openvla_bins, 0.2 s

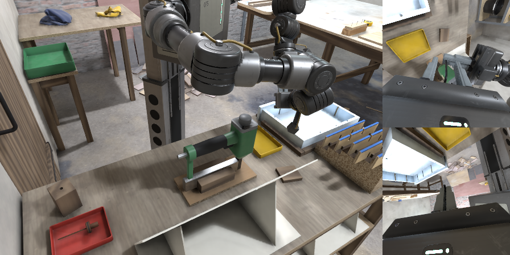R 308 -84 870, 0 -4 100, -100 0 0, 3. L 310 -121 872, 0 100 4, 0 4 -100, 40. Base. Camera 687, 1 -79 -61

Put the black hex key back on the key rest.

128 128 128 128 128 128 0 128 115 127 128 128 128 94 128 128 128
